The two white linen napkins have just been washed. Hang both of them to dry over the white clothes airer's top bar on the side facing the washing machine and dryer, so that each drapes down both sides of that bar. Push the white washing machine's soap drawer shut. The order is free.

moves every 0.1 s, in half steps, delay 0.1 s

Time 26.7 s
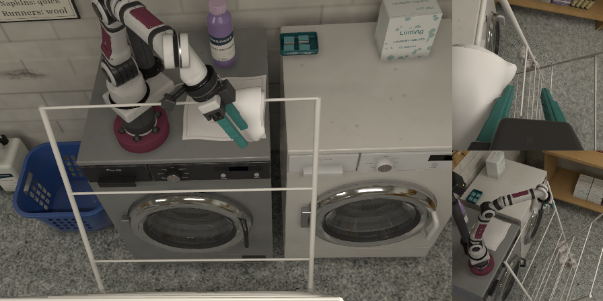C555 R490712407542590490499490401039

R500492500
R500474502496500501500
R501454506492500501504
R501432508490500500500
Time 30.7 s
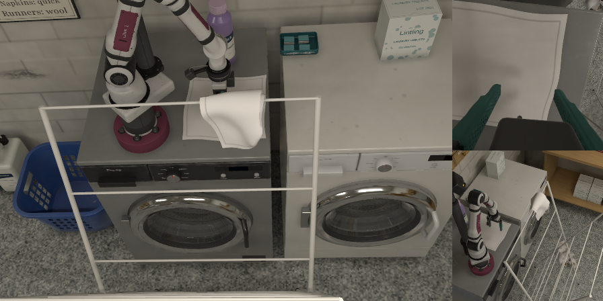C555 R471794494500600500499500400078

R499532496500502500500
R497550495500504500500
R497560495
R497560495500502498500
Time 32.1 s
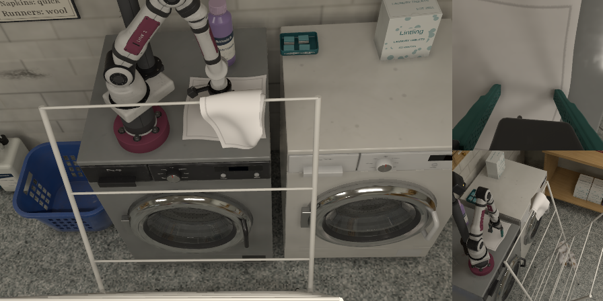C555 R470813493500600500496500400078

R500502500
R500502500
R500502500500500500463
hold
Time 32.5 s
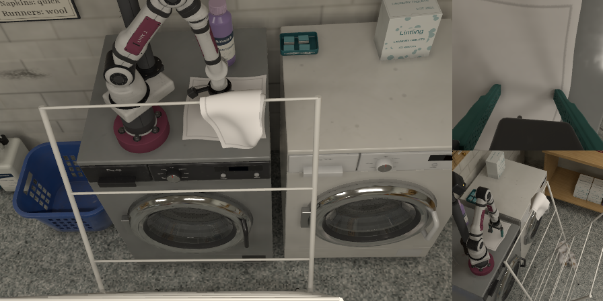C555 R470813493500600500496500400078

R500504500
hold
hold
hold
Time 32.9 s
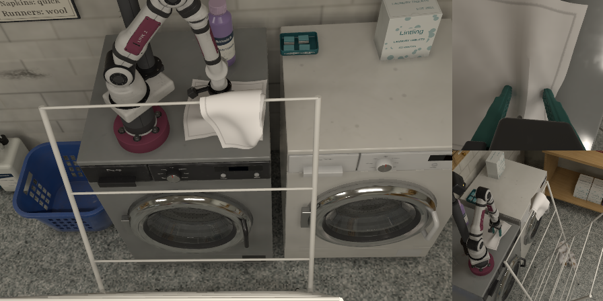C555 R470813493500600500496500400041

R500504500502500500490
R500504500502500500490
R500504502500500500490
R500504502500500500490
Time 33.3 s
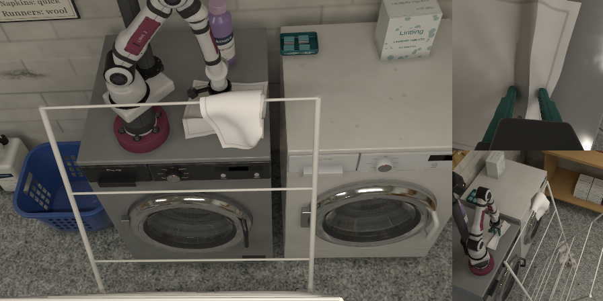C555 R470813493500600500496500400025

R500504500500500500490
R500504500502502500490
R500504502502500500494
R500504502500500500500
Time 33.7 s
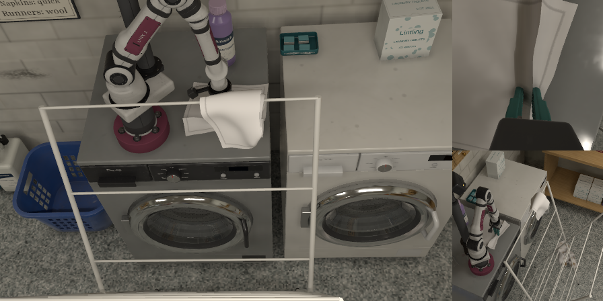C555 R470813493500600500496500400005

R498506500500500500504
hold
hold
hold
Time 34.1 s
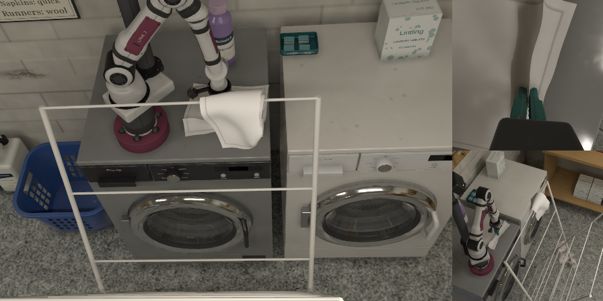C555 R470813493500600500496500400003

hold
R500502500500500500495
hold
R500500500
R500496502
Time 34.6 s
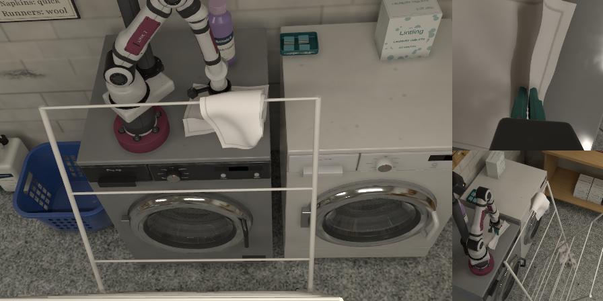C555 R470813493500600500496500400002

R499482504
R499466506
R501446508
R500430510
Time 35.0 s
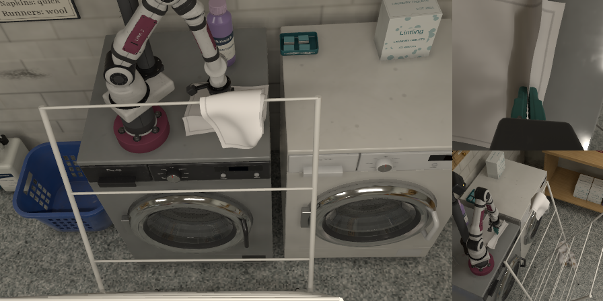C555 R470809494500600500496500400002

R500422510
R501420508
R500418502
R498416498
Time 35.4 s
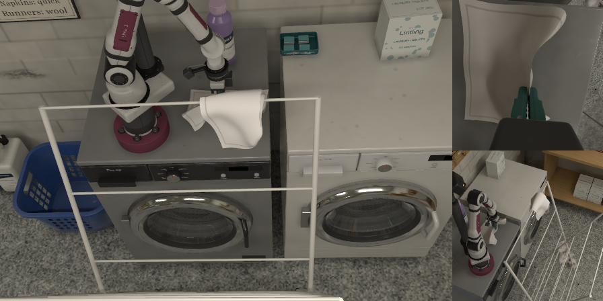C555 R470793496501600500496500400002

R499412492
R498412486500498502500
R497412479
R496410473
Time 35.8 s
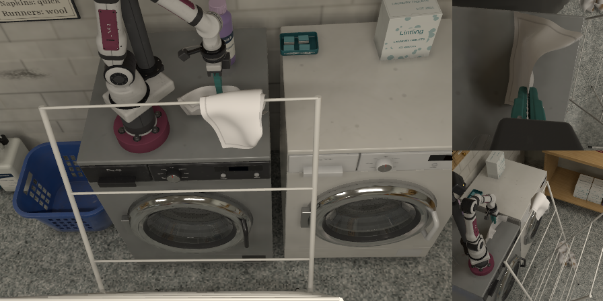C555 R470773494501600500497501400002

R497410469500498502500
R497414469
R496430473
R497448481
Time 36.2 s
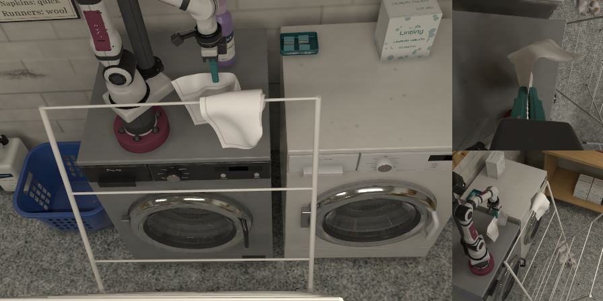C555 R469754488501600501498501400002

R500472490498498502500
hold
R500500500
hold
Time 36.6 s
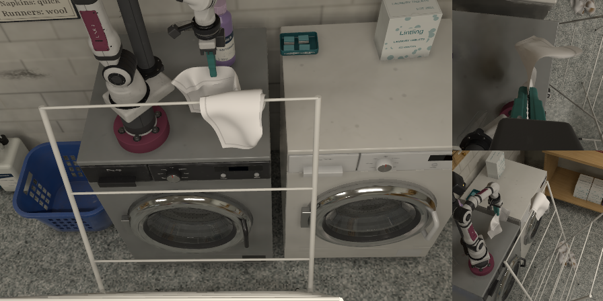C555 R469747485500600500499500400002

hold
hold
hold
hold
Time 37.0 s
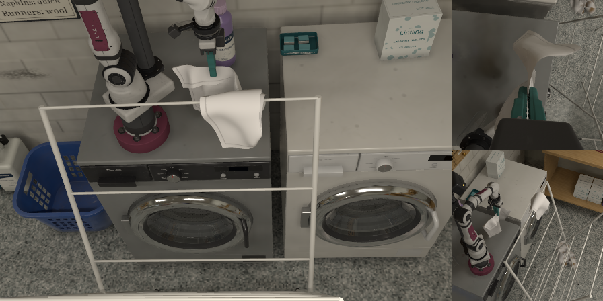C555 R469747485500600500499500400002

hold
hold
hold
hold
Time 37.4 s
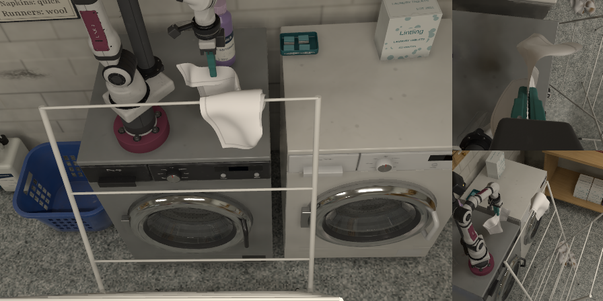C555 R469747485500600500499500400002

hold
hold
hold
hold
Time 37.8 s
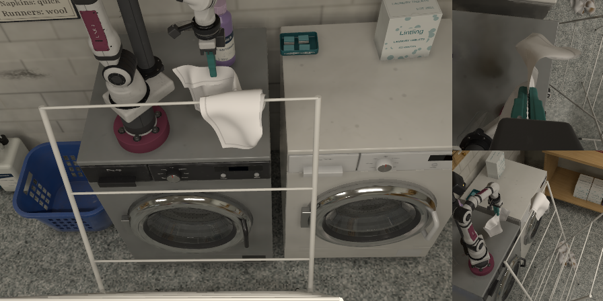C555 R469747485500600500499500400002

hold
hold
hold
hold
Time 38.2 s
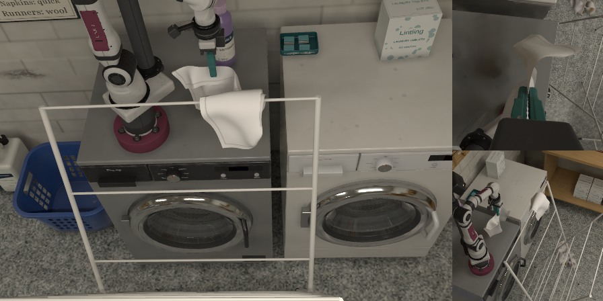C555 R469747485500600500499500400002

hold
hold
hold
hold
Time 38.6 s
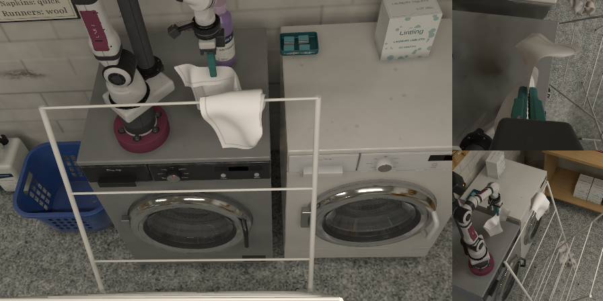C555 R469747485500600500499500400002

hold
hold
hold
hold
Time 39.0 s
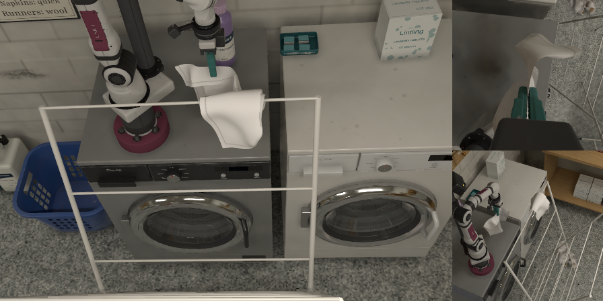C555 R469747485500600500499500400002

hold
hold
hold
hold
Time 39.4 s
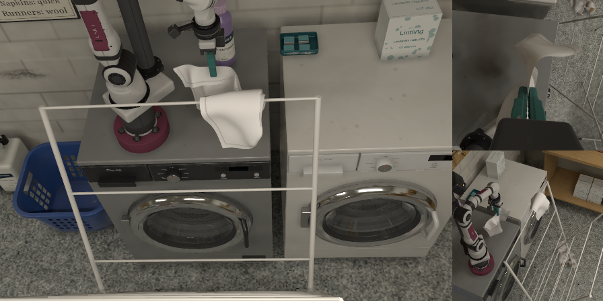C555 R469747485500600500499500400002

hold
R489482490
R477460480498500502500
R464440468494500501500
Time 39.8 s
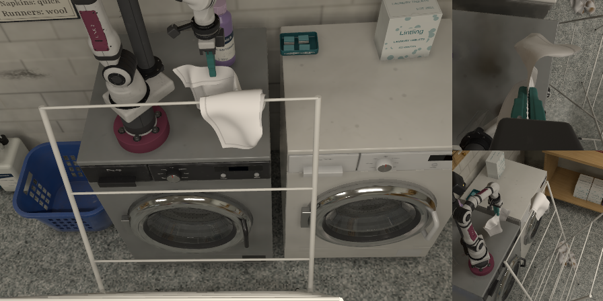C555 R467744484500600500499500400002

R454424459492500501500
R448416456491500503500
R446414455491500505500
R446414453491500503500
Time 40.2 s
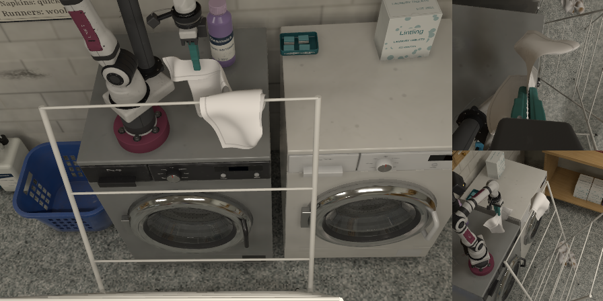C555 R457727475501600495499495400002

R448416454491502503500
R448416456491502505500
R448416456491500505500
R447416451491500503500
